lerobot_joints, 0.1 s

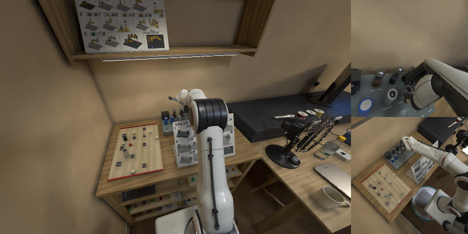R joints 10 31 85 -46 37 52, 796 -176 947, 11 1 -99, 72 -69 8, 23, tips 20 44 177, 34 87 178, 8 89 178, -15 61 79, -31 60 72. Torso joints 465. Base. Camera 26 132 1545, 77 -21 -61, -27 -96 0
{"j1.pos": 9.8, "j2.pos": 31.1, "j3.pos": 84.5, "j4.pos": -46.1, "j5.pos": 36.6, "j6.pos": 52.2, "grip.pos": 17, "thumb_x.pos": 20.1, "thumb_y.pos": 43.8, "thumb_z.pos": 176.6, "index_x.pos": 34.2, "index_y.pos": 86.9, "index_z.pos": 178.3, "middle_x.pos": 8.5, "middle_y.pos": 88.6, "middle_z.pos": 177.7, "ring_x.pos": -14.6, "ring_y.pos": 61.0, "ring_z.pos": 79.4, "little_x.pos": -31.3, "little_y.pos": 59.6, "little_z.pos": 72.1, "t1.pos": 464.6, "forward.pos": 0.0, "left.pos": 0.0, "turn_left.pos": 0.0}

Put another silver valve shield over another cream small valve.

{"j1.pos": 9.7, "j2.pos": 30.8, "j3.pos": 84.1, "j4.pos": -45.6, "j5.pos": 37.3, "j6.pos": 51.2, "grip.pos": 6, "thumb_x.pos": 23.2, "thumb_y.pos": 75.7, "thumb_z.pos": 165.6, "index_x.pos": 30.4, "index_y.pos": 68.9, "index_z.pos": 172.3, "middle_x.pos": 8.5, "middle_y.pos": 74.4, "middle_z.pos": 172.2, "ring_x.pos": -14.1, "ring_y.pos": 61.1, "ring_z.pos": 79.8, "little_x.pos": -30.7, "little_y.pos": 58.9, "little_z.pos": 72.8, "t1.pos": 464.6, "forward.pos": 0.0, "left.pos": 0.1, "turn_left.pos": 0.0}
